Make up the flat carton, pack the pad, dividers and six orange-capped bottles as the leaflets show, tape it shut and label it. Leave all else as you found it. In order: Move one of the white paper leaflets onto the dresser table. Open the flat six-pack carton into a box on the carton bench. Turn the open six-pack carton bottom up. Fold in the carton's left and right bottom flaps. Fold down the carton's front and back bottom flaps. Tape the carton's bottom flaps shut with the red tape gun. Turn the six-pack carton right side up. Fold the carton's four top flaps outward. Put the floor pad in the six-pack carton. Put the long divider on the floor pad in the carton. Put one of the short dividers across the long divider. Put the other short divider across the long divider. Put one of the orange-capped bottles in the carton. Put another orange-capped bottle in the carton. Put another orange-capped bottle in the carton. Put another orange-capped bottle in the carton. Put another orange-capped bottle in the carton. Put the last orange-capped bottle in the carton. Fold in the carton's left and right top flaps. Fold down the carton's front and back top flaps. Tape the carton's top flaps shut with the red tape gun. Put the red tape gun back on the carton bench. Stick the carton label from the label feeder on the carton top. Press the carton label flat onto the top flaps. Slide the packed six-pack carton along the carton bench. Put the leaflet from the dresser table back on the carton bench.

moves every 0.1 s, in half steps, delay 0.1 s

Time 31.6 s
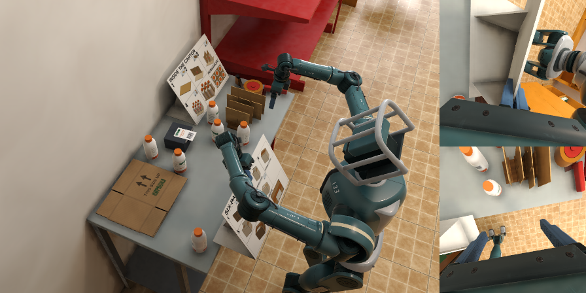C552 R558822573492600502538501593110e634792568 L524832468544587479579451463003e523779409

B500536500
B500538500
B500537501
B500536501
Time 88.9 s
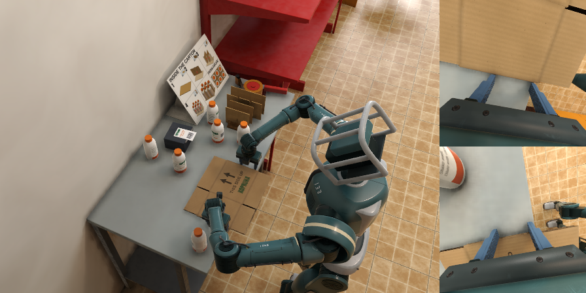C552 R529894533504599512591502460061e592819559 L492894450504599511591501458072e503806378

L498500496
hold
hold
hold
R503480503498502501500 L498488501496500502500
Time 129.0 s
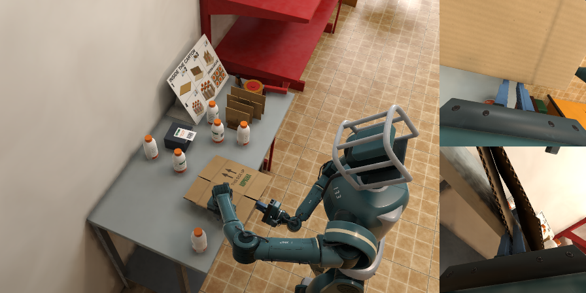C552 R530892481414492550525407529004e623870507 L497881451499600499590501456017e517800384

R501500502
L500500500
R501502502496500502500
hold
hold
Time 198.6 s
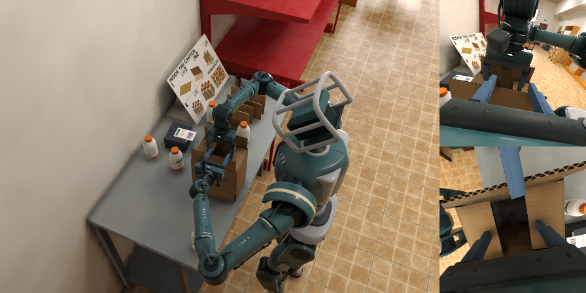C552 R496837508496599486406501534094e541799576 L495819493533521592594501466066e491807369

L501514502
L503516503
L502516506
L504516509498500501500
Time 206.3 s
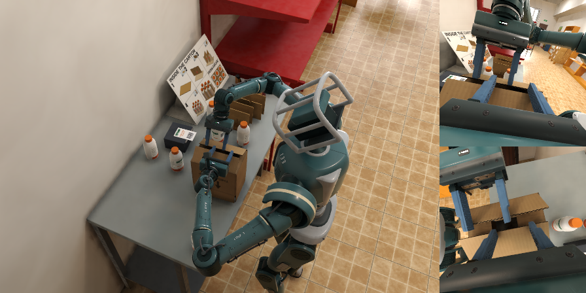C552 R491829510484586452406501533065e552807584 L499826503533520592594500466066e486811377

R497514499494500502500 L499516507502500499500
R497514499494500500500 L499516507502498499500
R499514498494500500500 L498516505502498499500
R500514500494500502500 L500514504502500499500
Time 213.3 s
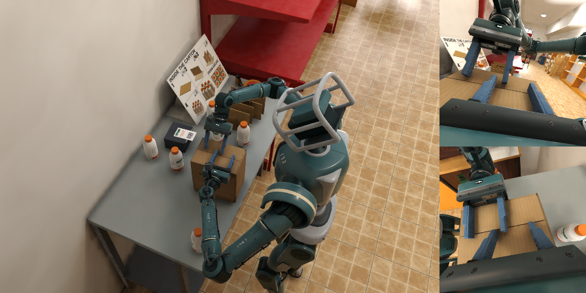C552 R489835510479576438405501532065e558816586 L501835505533501594594501467066e494832379

E369481
E378482
E402486
E438491
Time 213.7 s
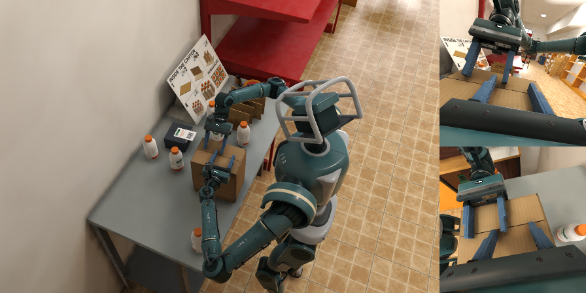C552 R489835510479576438405501532065e558816586 L501835505533501594594501467066e494832379

hold
R494514504
hold
hold
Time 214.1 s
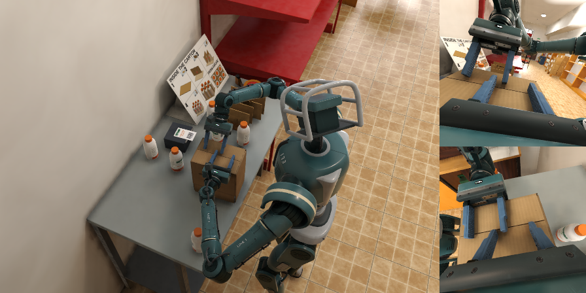C552 R489835510479576438405501532065e558816586 L501835505533501594594501467066e494832379

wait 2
L503512499500500500500
R497514503 L502512501497500501500
L500512500
R499508504 L499514502497500501500
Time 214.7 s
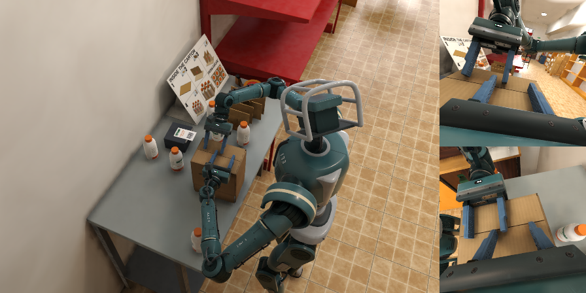C552 R489835510479576438405500532065e558816586 L501836505533503594594501467066e493831379

R502476513
R508442526503502497500e504462512
R518444545508510494500
R526474560515516493500
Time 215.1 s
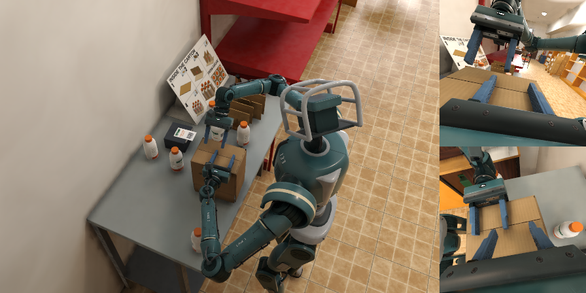C552 R491827515479578441406501535065e560810588 L502836505533503594594501467066e493831379

R530492572519520490500
R531494574518522490500
R532496573519522490500
R531496570519520490500
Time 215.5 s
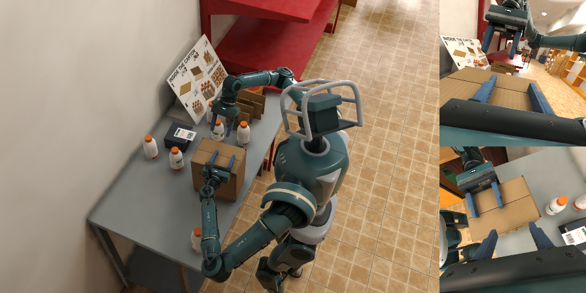C552 R498825530477587456413502549065e569805593 L502836505533503594594501467066e493831379

R530496572519520488500
R532496573519520488500
R537504576517524487500
R540514580513526486500e552484514
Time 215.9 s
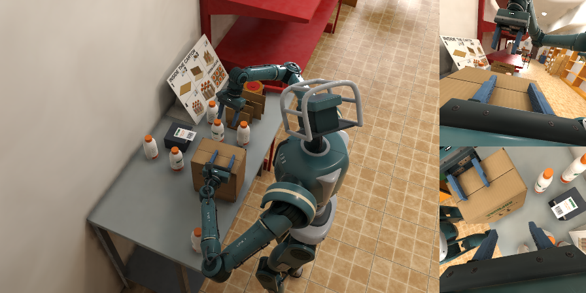C552 R505824546479593471422502563065e577801596 L501836505533503594594501467066e493831379

R542518580510526484500
R541518582510526484500
R542518580510528484500
R540518580510528484500
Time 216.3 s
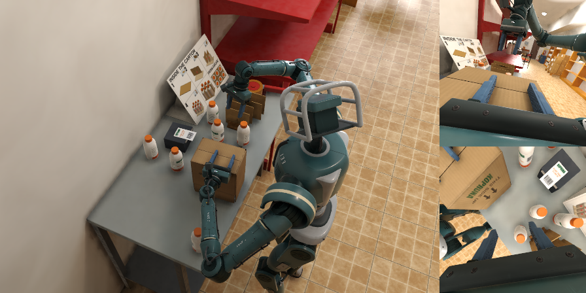C552 R513827560484597481434504575065e586800598 L502836505533503594594501467066e493831379

R539516582512526485500
R539518583512526485500
R539518582512528485500
R539516582510528484500
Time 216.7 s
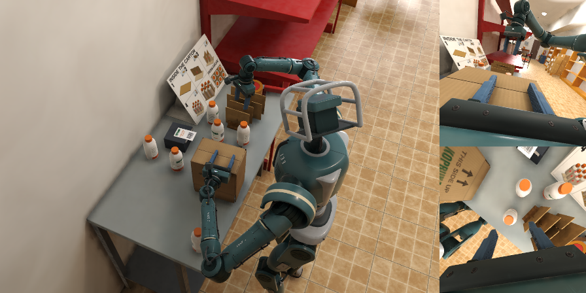C552 R522831580493599492454504589065e597799599 L502836505533503594594501467066e493831379

R538516579509526486500
R540518580510526484500
R542522578507528481500e522494499
R543526572503530480500
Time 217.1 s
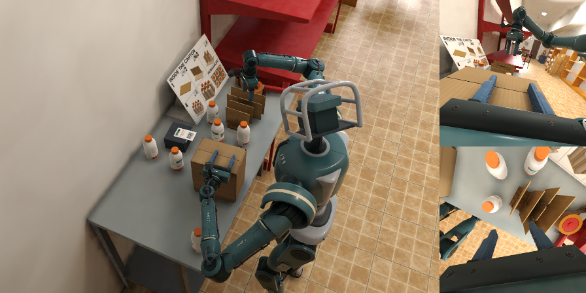C552 R531835596503600498473503596065e602799598 L502836505533503594594501467066e493831379

R543528572503530480500
R540530573501530479500
R540530573501530479500
R541528571502530477500
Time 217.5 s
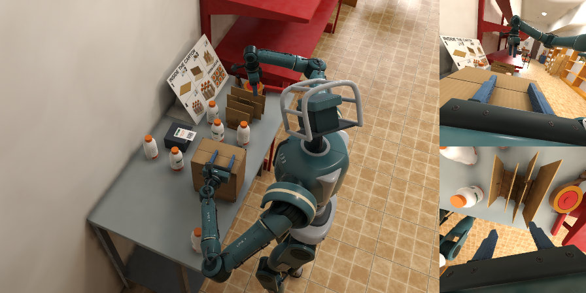C552 R540841611518598496495505600065e603799598 L502836505533503594594501467066e493831379

R541528571502530477500
R541528571501530479500
R541528570501530479500
R537526564501528479500
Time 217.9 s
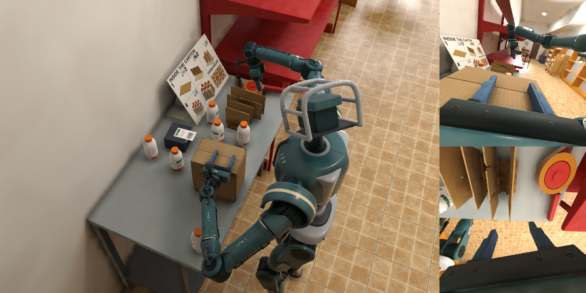C552 R547846625530595492516504599065e600801598 L502836505533503594594501467066e493831379

R522516540503516486500
R507506515
R499500502502500501500
hold
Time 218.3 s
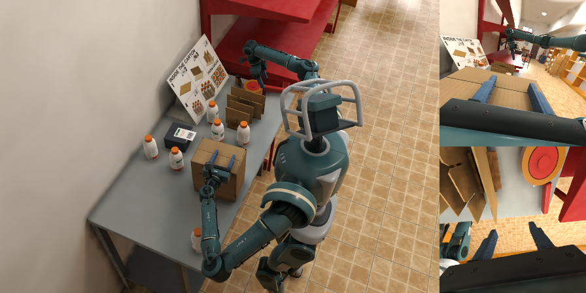C552 R552849631537592489526501597065e596802598 L502836505533503594594501467066e493831379

R498500499500500500500
L497512497 B500499500
L498512493 B501498500
L498514489 B502496500
L498514487 B502494500
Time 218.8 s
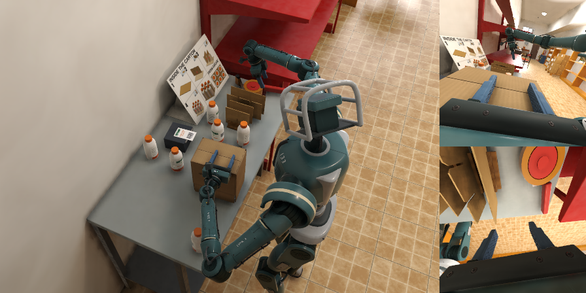C552 R552848632536592489526501597065e596802599 L501836505533503594594501467066e494831379

L497514484 B502493500
L497512480 B503491500
L497512478 B504490500
L496514475 B504488500
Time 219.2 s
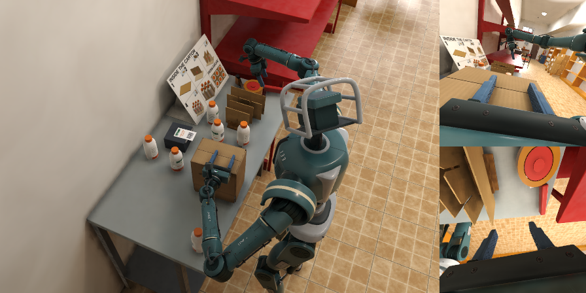C552 R552848635536593489526501597065e596802603 L501836505533503594594501467066e496830380

L497514473 B504488500
L495514471 B504487499
L496512469 B505486499
L497512467 B505485500
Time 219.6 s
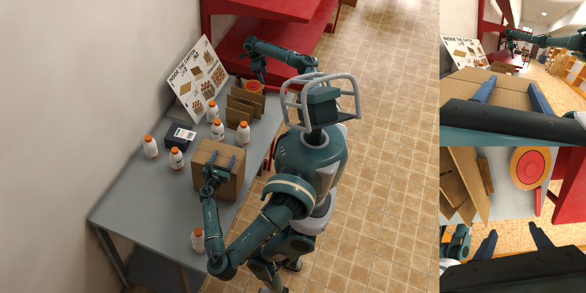C552 R552848641536593489526501597065e597802609 L501836505533503594594501467066e499829380

L497514467e514484471 B505484500
L497514465 B505484500
L497514465 B506484500
L497514465 B506484500
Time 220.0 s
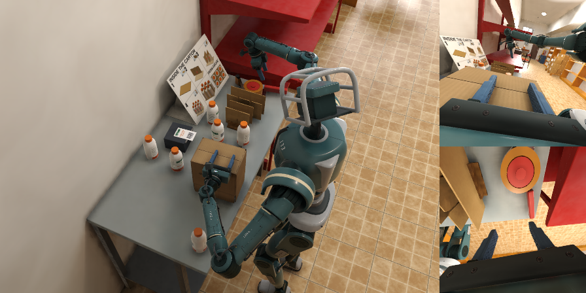C552 R553848648536593489526501597065e597802616 L502836505533503594594501467066e503826382

L497514465 B506484500
L497514467 B505485499
L497514467 B505485499
L496512469 B504486500
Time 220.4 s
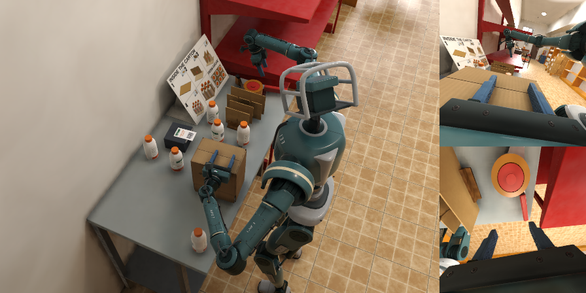C552 R553848655536593489526501596065e598802623 L502836506533503594594501466066e507822384

L497512472 B504487500
L497512473 B504488500
L498512476 B504490500
L497512478 B504491500
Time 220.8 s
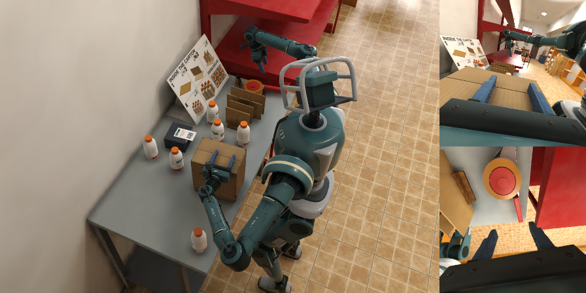C552 R554848661536593489526501596065e598802628 L502836506533503594594501466066e510819385

L498512482 B503492500
L497512484 B502493500
L498512489 B501495500
L498512493 B501497500
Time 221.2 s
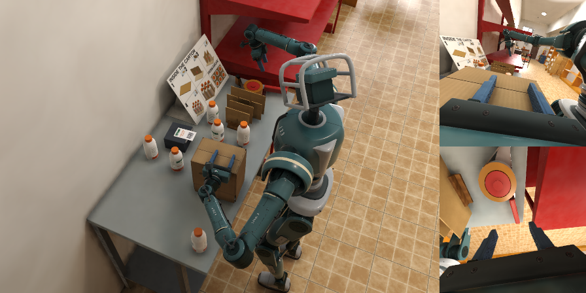C552 R554848664536592489526501596065e598802631 L502836506534503594594501466066e512817386

L498512495
hold
hold
R503530499499500496496 L498500499500500500500
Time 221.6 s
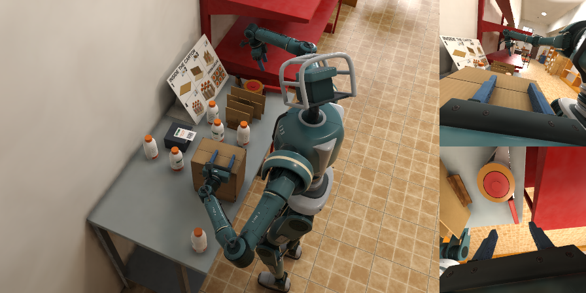C552 R554848665536593489526501596065e598802632 L502836506534503594594501466066e512817387

R508558501498500489492
R510572501496500486500
R510570501496500488496
R509570499498498489500
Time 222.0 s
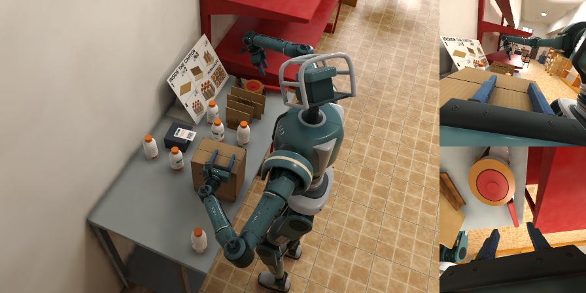C552 R556860665543589487526501596054e596805631 L502835506534502594594500466066e512817387

R507572498498498487496
R507574498496500486500
R509568499496500488500
R506542500
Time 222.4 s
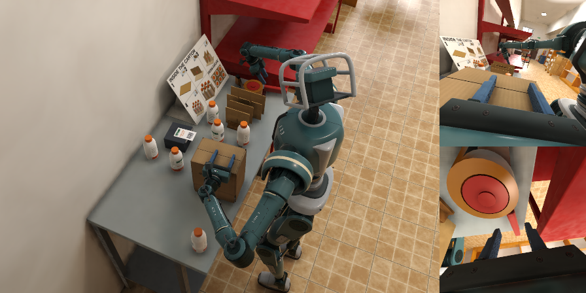C552 R558877665552584485526501597049e588813629 L502835506534502594594500466066e512817387

R503514499501500498500
R500502500
hold
hold
R498500499500500500503
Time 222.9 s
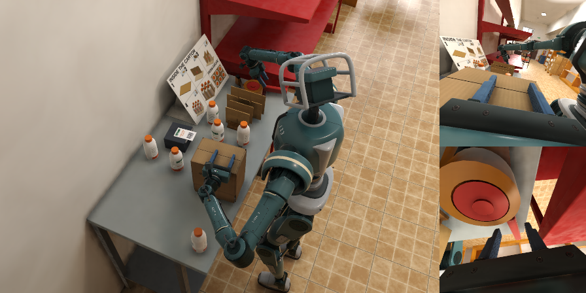C552 R558879665553583485526501597049e587814629 L502835506534502594594500466066e512817387

R501504498
R504508499500500500496
R506510500
R504510499
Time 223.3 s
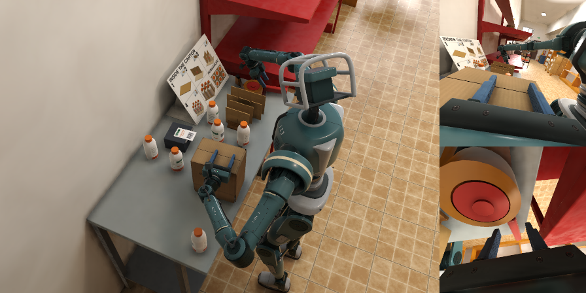C552 R559880664553583485526501597048e588814629 L502835506534502594594500466066e512817387

R505510498
R507510498
R507510498
R504510499500500500503
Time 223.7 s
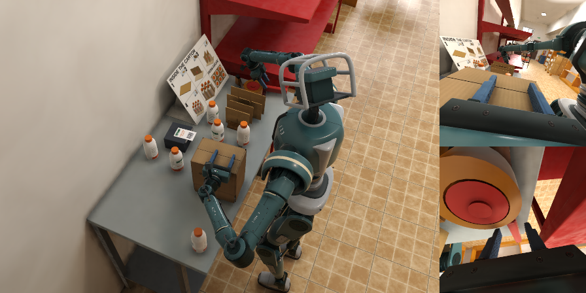C552 R560882664553583485526501597048e589815629 L502835506534502594594500466066e512817387

R504510499
R504510499499498502496
R506510500
R507510498500500500500
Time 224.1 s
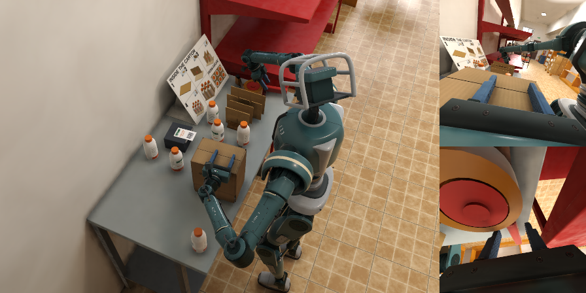C552 R561884664553584485525501597047e590816629 L502835506534502594594500466066e512817387

R505510498
R504510499
R504510499
R505510498500500500503
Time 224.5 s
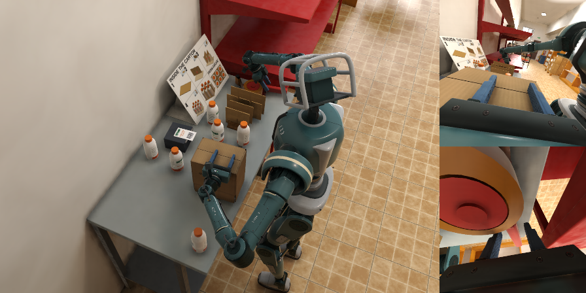C552 R562886664553584485526501597047e590816629 L502835506534502594594500466066e512817387

R505510498
R507510498500500500494
R506510500
R504510499
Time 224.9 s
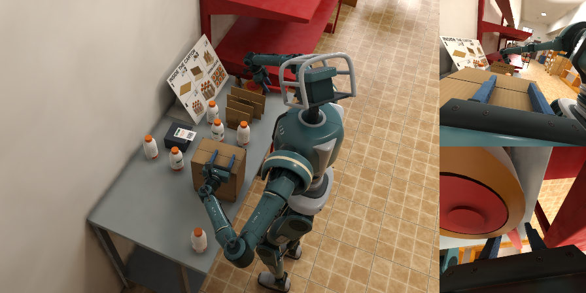C552 R563888663553584485526501597046e591817629 L502835506534502594594500466066e512817387

R504510499
R505510498
R507510498
R507510498
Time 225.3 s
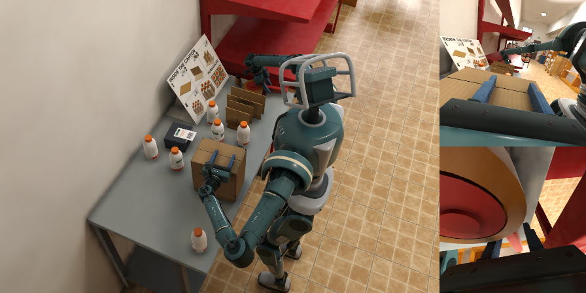C552 R565890663553584485526501597044e592818629 L502835506534502594594500466066e512817387

R504508499
hold
hold
R500500500500500500460
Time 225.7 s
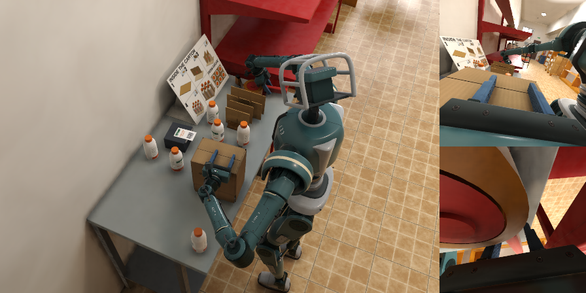C552 R566891663553584485526501597044e592818629 L502835506534502594594500466066e512817387

R500500500500500500460
R500500500500500500460
R500500500500500500467
hold
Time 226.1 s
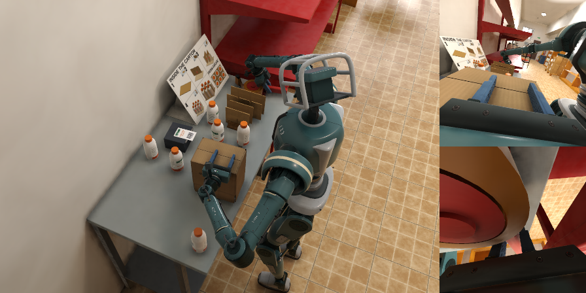C552 R566891663553584485525501597022e592818629 L502835506534502594594500466066e512817387

hold
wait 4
R500488500
R500474500
R496466501e509478505
